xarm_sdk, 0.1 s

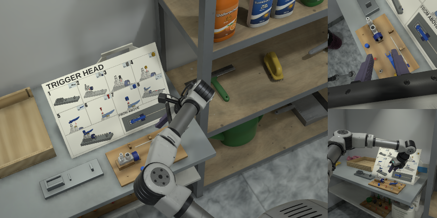R 761 218 144, -2 61 -79, 100 2 -1, 40. Base. Camera -91 262 1422, 59 -4 -80, -12 -99 -4
arm.set_servo_cartesian([761.4, 218.4, 143.6, -179.4, -37.5, 90.7])
arm.set_gripper_position(308)
base.move(0.0, 0.0, 0.0)

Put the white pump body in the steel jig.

arm.set_servo_cartesian([767.9, 244.9, 136.9, -179.5, -42.8, 99.3])
